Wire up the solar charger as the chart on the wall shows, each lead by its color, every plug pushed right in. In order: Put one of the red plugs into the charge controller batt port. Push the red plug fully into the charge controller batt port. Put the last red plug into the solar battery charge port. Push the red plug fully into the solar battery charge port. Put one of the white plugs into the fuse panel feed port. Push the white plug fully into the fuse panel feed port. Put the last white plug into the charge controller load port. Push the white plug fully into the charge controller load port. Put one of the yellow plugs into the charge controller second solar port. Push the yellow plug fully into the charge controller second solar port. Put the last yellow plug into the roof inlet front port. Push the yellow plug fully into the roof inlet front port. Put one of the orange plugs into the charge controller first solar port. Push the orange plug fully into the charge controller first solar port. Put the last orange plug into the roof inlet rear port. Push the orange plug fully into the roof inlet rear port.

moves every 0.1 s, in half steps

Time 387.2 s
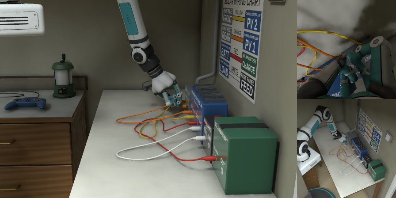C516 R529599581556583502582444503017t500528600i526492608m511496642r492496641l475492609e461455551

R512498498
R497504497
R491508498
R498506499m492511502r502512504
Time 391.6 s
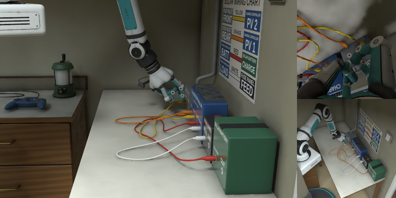C516 R527594581557582506582443508038t500528600i526492608m516522647r484521647l475492609e460450550

R498528499
R498546499
R500554500502502499500
R498550499
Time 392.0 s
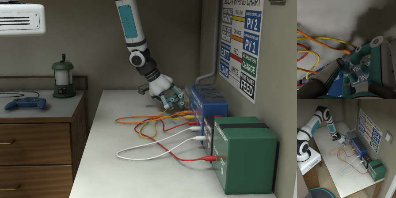C516 R527604582557582505582443508038t500528600i526492608m516522647r484521647l475492609e461458552

R497538497
R499524496
R499516498
R499506498
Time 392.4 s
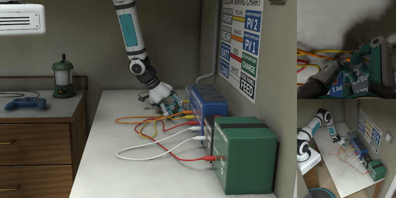C516 R527610582557582505582443507038t500528600i526492608m516522647r484521647l475492609e462464552

hold
hold
Rm495493500r505493500
hold
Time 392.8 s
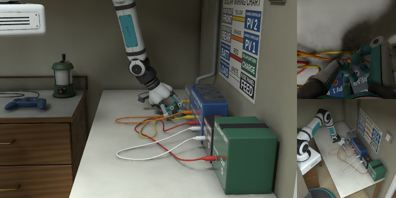C516 R527610582557582505582443507034t500528600i526492608m514519647r486519647l475492609e462465552

hold
Rm496495499r504495499
Rm494494498r506494498
Rm492492496r508493496
Rm490492495r510492495
